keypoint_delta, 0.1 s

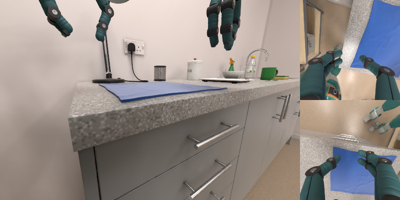R 162 -74 265, 0 100 0, -73 0 -68, 42, tips 0 -32 146, 12 27 147, -12 27 147. L -131 -87 243, 0 100 1, 73 -1 68, 42, tips 0 33 146, 12 -27 147, -12 -27 147. Camera 951, 0 22 98, 100 0 0

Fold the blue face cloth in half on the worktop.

R503505506485500499515500506t500510497i500490497m500490497 L511508493485500494514500501t500489497i500509498m500509498
